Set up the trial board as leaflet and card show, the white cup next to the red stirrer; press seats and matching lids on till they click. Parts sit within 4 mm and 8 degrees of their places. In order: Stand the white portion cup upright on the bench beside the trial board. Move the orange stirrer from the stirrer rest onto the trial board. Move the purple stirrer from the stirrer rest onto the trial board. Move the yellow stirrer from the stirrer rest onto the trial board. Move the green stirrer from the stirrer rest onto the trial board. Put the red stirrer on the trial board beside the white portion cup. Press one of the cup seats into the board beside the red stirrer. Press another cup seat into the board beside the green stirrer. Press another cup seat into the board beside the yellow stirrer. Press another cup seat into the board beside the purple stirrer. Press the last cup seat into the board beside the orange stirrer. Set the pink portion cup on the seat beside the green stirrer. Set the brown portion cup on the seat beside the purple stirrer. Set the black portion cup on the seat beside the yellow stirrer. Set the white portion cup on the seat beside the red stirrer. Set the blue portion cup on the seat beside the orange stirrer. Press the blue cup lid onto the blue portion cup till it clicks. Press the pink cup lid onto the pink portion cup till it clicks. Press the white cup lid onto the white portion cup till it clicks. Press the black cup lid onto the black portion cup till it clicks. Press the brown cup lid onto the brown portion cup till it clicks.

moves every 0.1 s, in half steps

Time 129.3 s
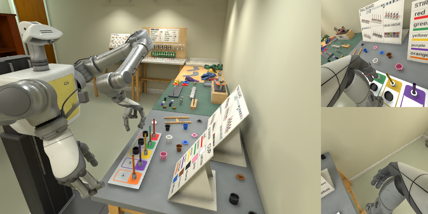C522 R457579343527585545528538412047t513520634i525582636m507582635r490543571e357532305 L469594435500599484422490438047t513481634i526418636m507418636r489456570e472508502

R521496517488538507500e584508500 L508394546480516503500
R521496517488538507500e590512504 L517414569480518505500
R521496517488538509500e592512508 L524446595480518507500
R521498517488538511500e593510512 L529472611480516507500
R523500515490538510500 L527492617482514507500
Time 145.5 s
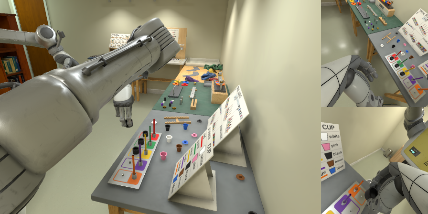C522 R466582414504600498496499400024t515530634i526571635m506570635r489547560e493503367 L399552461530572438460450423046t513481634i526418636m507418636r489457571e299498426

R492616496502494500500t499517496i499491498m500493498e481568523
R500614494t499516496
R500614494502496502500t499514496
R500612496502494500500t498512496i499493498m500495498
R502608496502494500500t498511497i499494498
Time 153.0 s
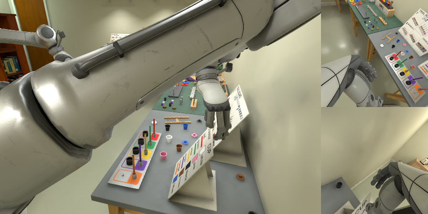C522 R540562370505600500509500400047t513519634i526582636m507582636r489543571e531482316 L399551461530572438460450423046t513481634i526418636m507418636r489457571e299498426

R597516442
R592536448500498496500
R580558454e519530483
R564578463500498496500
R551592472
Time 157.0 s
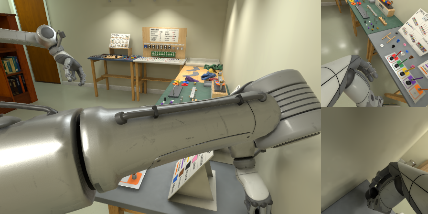C522 R574623350509600501513500401024t515530634i526570635m507570635r489543567e542521314 L399552461530572438460450423046t513481634i526418636m507418636r489457571e299498426

R496388500t501515496m500494498r500500497
R494380500t501513496i498493498m500495498r500501497e495424480
R488384503t501511497r500501497e491428482
R468394509t500510498i499494499m500496499r500501497e488434491
R447406516t501511498r500501498e486444499
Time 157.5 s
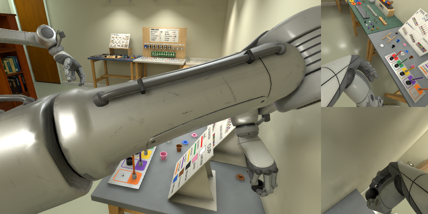C522 R571597351509600501513500401025t515529634i526570636m507570635r489545562e541501308 L399551461530572438460450423046t513481634i526418636m507418636r489457571e299498426

R431418523t501512497i499493498r500501498e482448507
R421424526t501511497r500501499
R417424532t500509498i499494499m500496499r500501499
R414422536t500508498i499495499m500497499
R410424536t500509498
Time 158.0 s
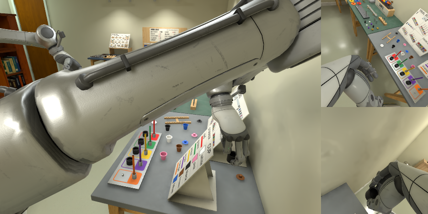C522 R551577359509600501513500401025t515529634i526570636m507571635r489546560e536488309 L399551461530572438460450423046t513481634i526418636m507418636r489457571e299498426

R406432536t500508498
R401446534t500507499
R396462537t500507499r500500501e470474547
R392478539t500507499i499496499m500498499
R392492543t500507498
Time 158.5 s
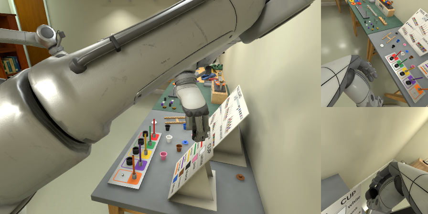C522 R523564370510600501513499401026t515528634i526570636m507571635r489546561e529480319 L399551461530572438460450423046t513481634i526418636m507418636r489457571e299498426

R392500545t500507498r500499501
R392500543t500506499r500499502
R392500541t500508498m500497499e455500570
R392502539t501511498i500494499m500496499r500501500
R390504541t501511498r500501498
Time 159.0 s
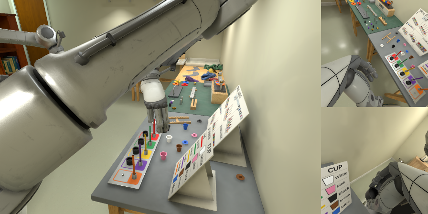C522 R496565381510600500513499401025t515529634i526570636m507571635r489546562e518480336 L399552461530572438460450423046t513481634i526418636m507418636r489457571e299498426

R390506543t500510498i499494498
R388506545t500508498i499495498m500497499
R388506545t500506498i499496498m500498499e431514573
R392520545t500505499i499496499r500500501e429522571
R402542538t500508498r500499502e433536569
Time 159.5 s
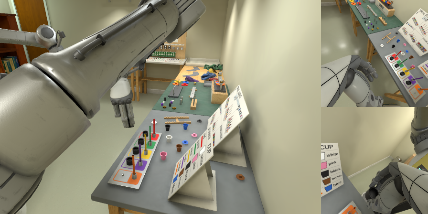C522 R469568393509600500513499401026t515528634i526570636m507571635r489546561e502483354 L399552461530572438460450423046t513481634i526418636m507418636r489457571e299498426

R425572525t501512498i499494499m500496499
R453596514t501515496i499492498m500495498r500500499
R478608505t501514497
R494610498t501512497r500501498
R498610496t501510497i499493498
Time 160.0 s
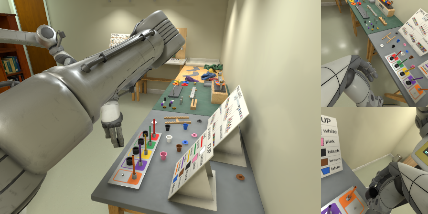C522 R460593396509600500512499401025t515530634i526570636m507571635r489546561e495499365 L399552461530572438460450423046t513481634i526418636m507418636r489457571e299498426

R500612494t500510498m499496499
R500612494t501509498
R504608494t501511498e487578519
R502590496t501511498m500496499e485564515
R498566496t501510498
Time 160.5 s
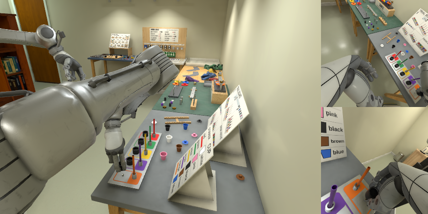C522 R460620395509600500512498401025t515529634i526570636m506570635r489546560e493518370 L399552461530572438460450423046t513481634i526418636m507418636r489457571e299498426

R498536496t501510498i499494499
Rt501508498i499495499m500497499
Rt500507498m500498499r500500501
Rt500506499i499496499r500499502
R500500498t500505499m500499500r500499503
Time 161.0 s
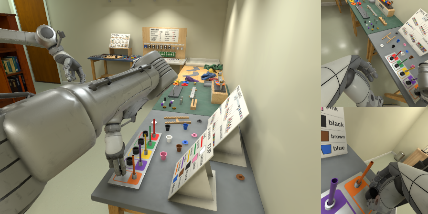C522 R460623395509600500513499401026t515529634i526570636m506571635r489546562e492522370 L399552461530572438460450423046t513481634i526418636m507418636r489457571e299498426

R502508498504500500500t500507499m500498500
R504514498
R502510498504500498500t501507498
Rt500506499
Rt500505499i499497499m500499499r500499501
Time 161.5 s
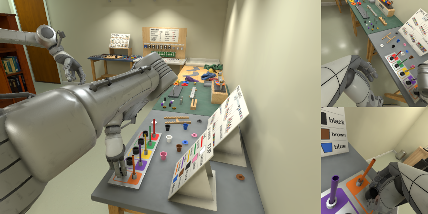C522 R461625396510599503513501401026t515529634i526570636m506571636r489545563e492523371 L399552461530572438460450423046t513481634i526418636m507418636r489457571e299498426

Rt500505499i499496499r500499502
R502498496500500502500
R502502496498500504500t501507498m500498499
R502506496496500504500t501509498i499495499m500497499r500501499
R502512498t501509498r500501498
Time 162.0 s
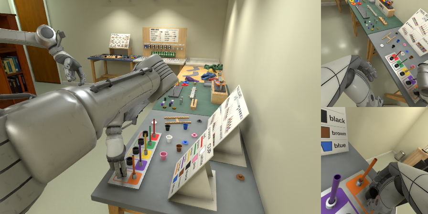C522 R461626395508600501513500401026t515529634i526570636m506571635r489545565e493524370 L399552461530572438460450423046t513481634i526418636m507418636r489457571e299498426

R502514498498500502500t501511498i499493498m500496499r500501497
R500516498t501511497r500501497
R500514496t501511497
R500510496t501511497r500501498
Rt501512497
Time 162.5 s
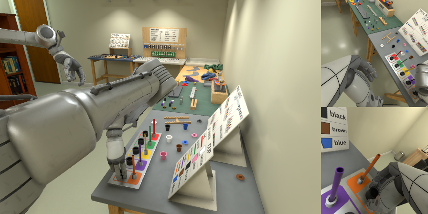C522 R461629395507600500513499401025t515529634i526569635m506570635r489547561e492527370 L399551461530572438460450423046t513481634i526418636m507418636r489457571e299498426

Rt501516496i499493498m500495498
Rt501518496i498492498
R502504498t501516496m500495499
R502500496t501513497i499494498m500497499
R502496496t500511498i499495499m500498500
R500492496t500509498
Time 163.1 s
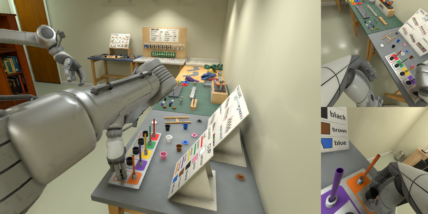C522 R461628395507600500513499401025t515529634i526569636m506570635r489547560e493526370 L399552461530572438460450423046t513481634i526418636m507418636r489457571e299498426

R500488496t500508498i499496499m501499500
R500488496t500508498r500499501
Rt500507499r500499502
Rt500507498i500497499
Rt500507499r500499502
Rt500505499i500498500m500499500
Rt500502500i500499500r500500499
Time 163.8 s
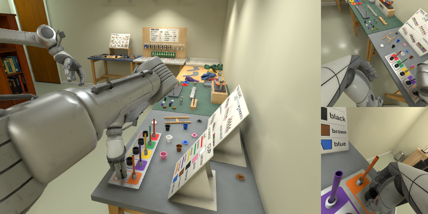C522 R461627395507600500513499401026t515528634i526570636m507571636r489545563e493525370 L399551461530572438460450423046t513481634i526418636m507418636r489457571e299498426

R500494498t500499500i499500500m500501500
Ri499501500
R500490498500498500500t500499500m500501500
R500468496500492500500t500499500i500501500m500501500
R500444496500482500500t500497500i500503500m500503500
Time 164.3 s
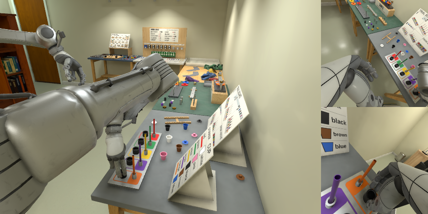C522 R461623395507600501516499401030t515526634i525571636m507573636r489546561e493523370 L399552461530572438460450423046t513481634i526418636m507418636r489457571e299498426

R502426496498472500500t499494500i500508500m500507500r500499503
R504420496496464502500t499492499i500510499m500509499r500499506
R502418496496460502500t499495499r500499506
R502418498496460500500t500498500i500504500r500499506
R502418498496460500500r500499504
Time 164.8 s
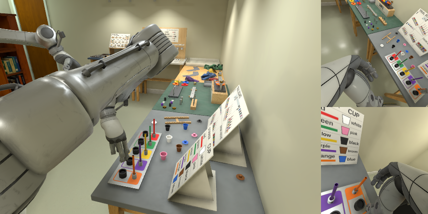C522 R461605395505600500544498410047t513519634i525582635m507582635r489544568e492506369 L399552461530572438460450423046t513481634i526418636m507418636r489457571e299498426

R502418498496460500500e484434491
R500416498494460502500r500500501e483432487
R498416498494460502500
R500418502496460500500
R506422506496460500500
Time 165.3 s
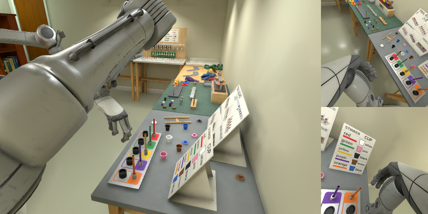C522 R461582396504600498576496435047t513519634i525582636m507582635r489543571e489488364 L399551461530572438460450423046t513481634i526418636m507418636r489457571e299498426

R514430509496460500500
R521440511496460500500
R527452517496460500500
R535460520496460500500
R545472528498460498500
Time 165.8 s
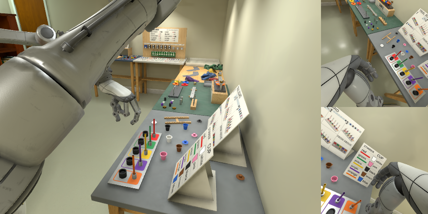C522 R468569401504600496594494466047t513519634i525582636m507582635r489544571e491478358 L399552461530572438460450423046t513481634i526418636m507418636r489457571e299498426

R553482532498460498500
R560492537498460498500
R564498539498460498500e523498485
R566504543498460498500e523502487
R564508543498460498500
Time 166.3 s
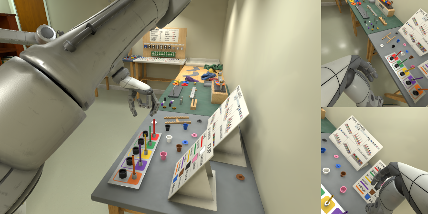C522 R483568412507600494600493501047t513519634i525582636m507582635r489544571e497476353 L399552461530572438460450423046t513481634i526418636m507418636r489457571e299498426

R564514543498460498500
R562518541500460498500
R554520534500466498500
R541518526500472498500
R525510513502484498500
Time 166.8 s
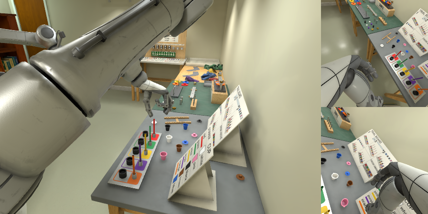C522 R496572421510599494595492530047t513519634i525582636m507582635r489544571e504480350 L399552461530572438460450423046t513481634i526418636m507418636r489457571e299498426

hold
hold
hold
hold
R502500498
B500501499
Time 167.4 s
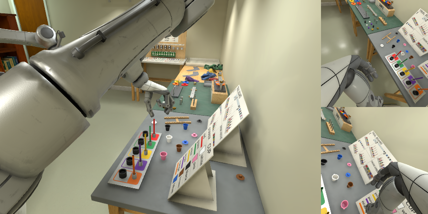C522 R497572422511599495594491532047t513519634i525582636m507582635r489544571e505480350 L399552461530572438460450423046t513481634i526418636m507418636r489457571e299498426

B500505496
B501510491
B501516485
B501522479
B501527474
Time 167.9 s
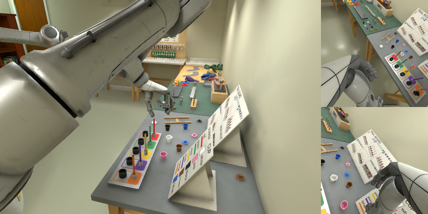C522 R497572422511599495596491528047t513519634i525582636m507582635r489544571e502480350 L401552465527572437457450425046t513481634i526418636m507418636r489457571e299498434

B502532469
B503537465
B504542460
B504547456
B504551452
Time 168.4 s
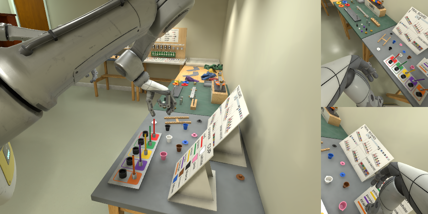C522 R499572422510599494598491515047t513519634i525582636m507582635r489544571e494480350 L409551477519572434448450431046t513481634i526418636m507418636r489457571e304498460

B504554449
B505557446
B506560443
B506563440
B506564439
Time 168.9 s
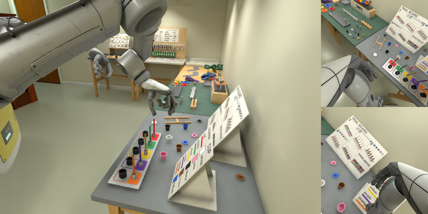C522 R500572422508599492600491496047t513519634i525582636m507582635r489544571e482480352 L423551494506572431435450442046t513481634i526418636m507418636r489457571e317498497

B506566437
B507566437
B507567436
B507567436
B506567436
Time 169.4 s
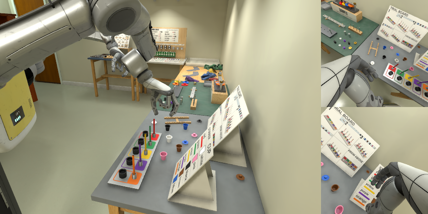C522 R502572422506599490596491473047t513519634i525582636m507582635r489544571e469480357 L443551509490572432424450458046t513481634i526418636m507418636r489457571e341498536

B506566438
B506565439
B506563441
B506560443
B505557446
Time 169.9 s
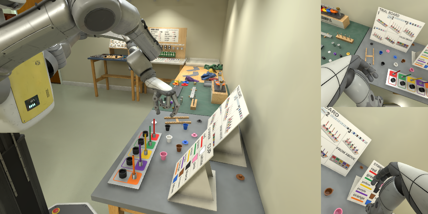C522 R504572422504599489588491454047t513519634i525582636m507582635r489544571e457480365 L465552520476572435417450476046t513481634i526418636m507418636r489457571e370498568

B505554448
B504550452
B504546456
B503542461
B503537465
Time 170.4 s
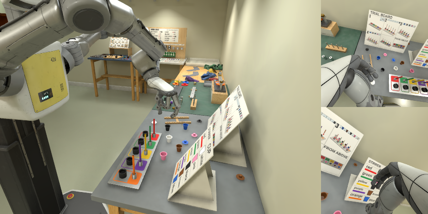C522 R505572421502599489579491440047t513519634i525582636m507582635r489544571e450480373 L483552524465572440414450490046t513481634i526418636m507418636r489457571e398498587

B502532469
B502527474
B501522480
B501516485
B501510490
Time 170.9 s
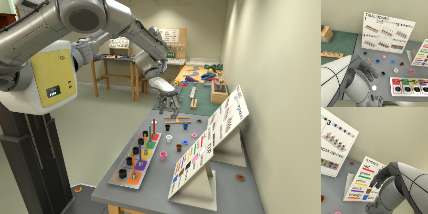C522 R506572420501599488574491433047t513519634i525582636m507582635r489544571e447480377 L493552525460572444413450497046t513481634i526418636m507418636r489457571e413498595

hold
hold
hold
hold
hold
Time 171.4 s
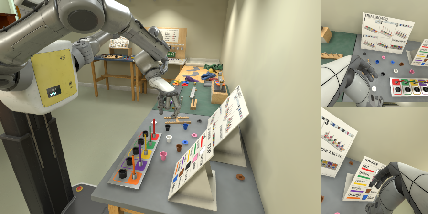C522 R506572420501599488573491432047t513519634i525582636m507582635r489544571e447480378 L493551524460572444413450498046t513481634i526418636m507418636r489457571e415498596

hold
hold
hold
hold
R496500498 L496500498
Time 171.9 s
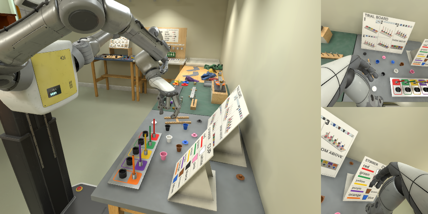C522 R506572420501599488573491432047t513519634i525582636m507582635r489544571e447480378 L493552525460572444413450498046t513481634i526418636m507418636r489457571e415498596

R498510500e502518504 L498510500e506514498
R498526500e502532504 L498526500e506530498
R498542498e502546502 L498540498e506542498
R498552498e504552502 L498550496e506546500
R496554498e506556504 L496554498e506548500
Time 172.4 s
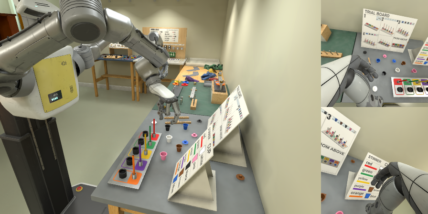C522 R506581420501599488573491432047t513519634i525582636m507582635r489544571e447488378 L493560525460572444413450498046t513481634i526418636m507418636r489457571e415505596

R496548498e504552502 L496548498e506546500
R496540498e502548502 L496540498e506544500
R498540498e502548502 L496540498e506544498
R498544498e502550504 L498542498e506546498
R498542498e502548502 L498542498e506546498
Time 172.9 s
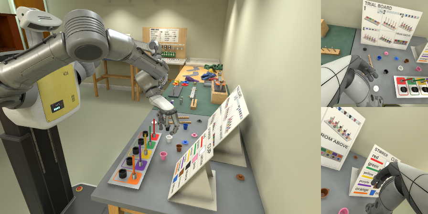C522 R506593420501599488573491432047t513519634i525582636m507582635r489544571e447500378 L493572525460572444413450498046t513481634i526418636m507418636r489457571e415517596

R498542498e502548502 L498542498e506546500
R498540498e502546502 L496538498e504544500
R496532498e500542502 L496530500e504542500
R496516498e498528500 L498518500e504530498
L498504498
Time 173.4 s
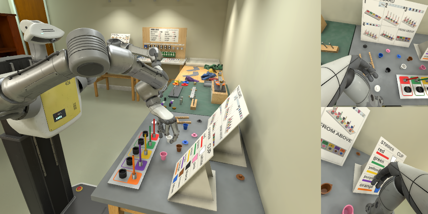C522 R506602420501599488573491432047t513519634i525582636m507582635r489544571e447509378 L493581525460572444413450498046t513481634i526418636m507418636r489457571e414527596

hold
hold
hold
R498502502
R491512516500496500500
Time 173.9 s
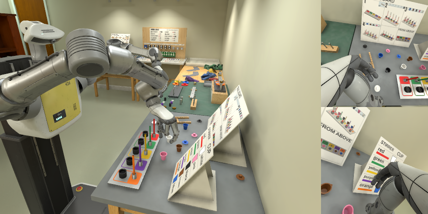C522 R506602420501599488573491432047t513519634i525582636m507582635r489544571e447510378 L493581525460572444413450498046t513481634i526418636m507418636r489457571e415527596

R483526533500492500500
R483556531500486500500
R487580519500484500500
R492580508500486500500
R494560506502490500500
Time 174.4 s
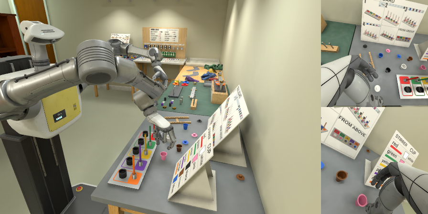C522 R503617426502599488580491441047t513519634i525582636m507582635r489544571e451517383 L493581525460572444413450498046t513481634i526418636m507418636r489457571e415527596

R496532504
hold
hold
hold
R498516498498498500500
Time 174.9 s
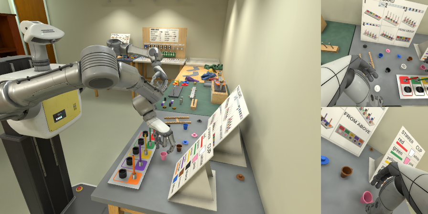C522 R503621427502599489581492442047t513519634i525582636m507582635r489544571e452520383 L493581525460572444413450498046t513481634i526418636m507418636r489457571e414527596

R498536498
R498544498
R498536498
R498520498
hold
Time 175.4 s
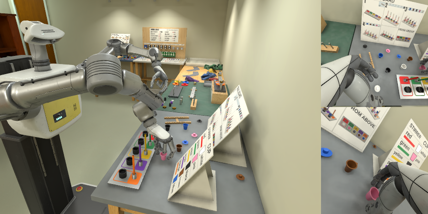C522 R503629427502599488582491443047t513519634i525582636m507582635r489544571e454526385 L493581525460572444413450498046t513481634i526418636m507418636r489457571e415527596

hold
R498498498
Rt500502500i500498500m499499500
Rt501506500i500494500m499495500
Rt501509500i500491500m500492500
Rt502510500i500494500m500490500
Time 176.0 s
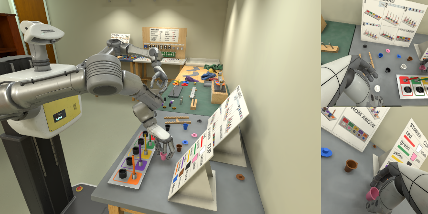C522 R503629427502599488582491443034t514526634i525575636m507576635r489544571e454526385 L493581525460572444413450498046t513481634i526418636m507418636r489457571e415527596

Rt501504500i500494500m500496500
Rt501504500i500496500m500495500
Rt500504499i500497499m500498500
Rt501513496i499493498m500494498r500500498
R496494498t500501500i500499500m500499500r500500501
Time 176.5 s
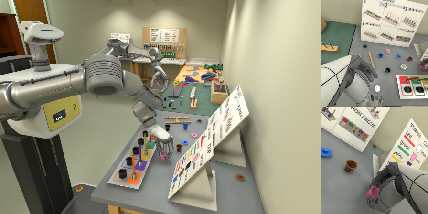C522 R503629427502599488582491443020t516534633i525569635m507570635r489544570e454526385 L493581525460572444413450498046t513481634i526418636m507418636r489457571e415527596

R494474502500504498500t500503500i500498500m500497499r500500501
R488448507500510498500t500508498i500495499m500494498r500500498
R483424515500522500500t501514496i499493498m500493497
R477410521500532500500t500510497i499496498m500495498r500500497
R475406525500538500500t500507498i499496499m500496499r500500497
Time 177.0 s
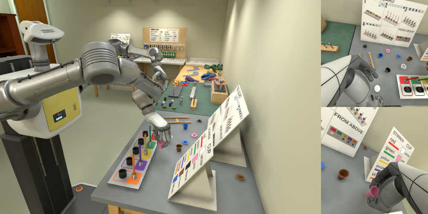C522 R500613430501599488571490430019t516534633i525568635m507569634r489544568e452518387 L493581525460572444413450498046t513481634i526418636m507418636r489457571e414527596

R473408527500540502500t500505499i500497500m500497500r500500497
R465420534500538502500t500505499r500500497
R456432540500538502500t500505499i500497499r500501497
R442454551500540500500t500503499i499499499m500498499e493484558
R433474559500540500500t500502499r500501499
